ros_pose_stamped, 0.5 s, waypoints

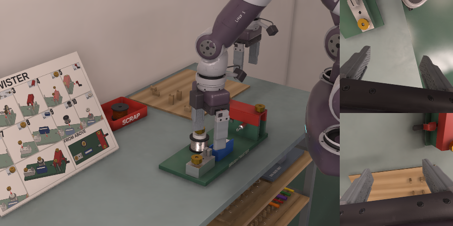R 345 -379 173, 0 0 -100, 34 94 0, 94. L 373 142 181, 0 0 -100, -63 78 0, 94. Base. Camera 194 1313 790, 21 -88 -43, -97 -23 2
right_pose: {position: {x: 0.3453, y: -0.3786, z: 0.1730}, orientation: {x: 0.174, y: 0.985, z: -0.001, w: 0.001}}
right_gripper: {position: 0.0940}
left_pose: {position: {x: 0.3730, y: 0.1422, z: 0.1809}, orientation: {x: 0.334, y: -0.943, z: -0.001, w: 0.002}}
left_gripper: {position: 0.0940}
base: {forward: 0.0000, left: 0.0000, turn_left: 0.000}

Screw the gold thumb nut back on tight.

finished: true
